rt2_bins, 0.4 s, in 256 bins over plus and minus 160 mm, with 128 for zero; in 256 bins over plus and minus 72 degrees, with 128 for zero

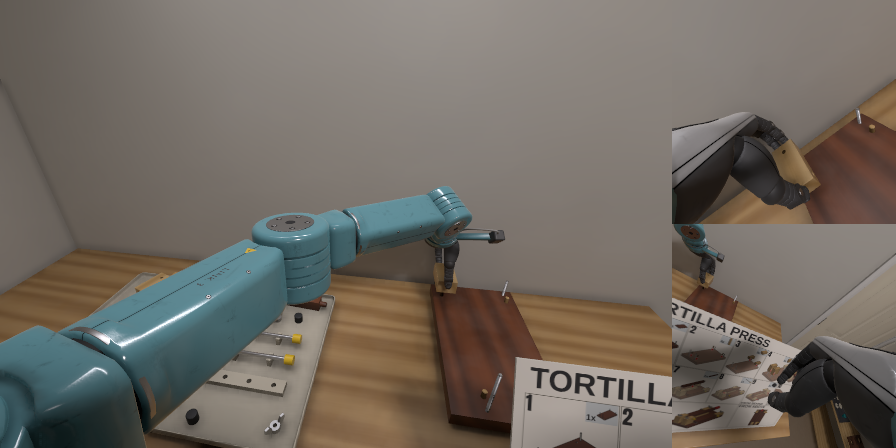R 419 -201 303, 0 0 -100, 100 0 0, 7, tips 15 31 124, 15 63 125, 7 44 74. L 741 235 93, 7 -14 -99, -87 -49 1, 65, tips 15 -7 124, 24 -87 125, 6 -87 125. Base. Head 40 28. Camera 144 58 516, 68 56 -47, 64 -77 0

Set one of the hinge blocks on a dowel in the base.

0 128 128 128 128 128 128 236 128 128 128 128 128 128 128 128 128 128 128 118 128 128 128 122 128 128 128 128 128 128 128 128 128 128 128 128 128 128
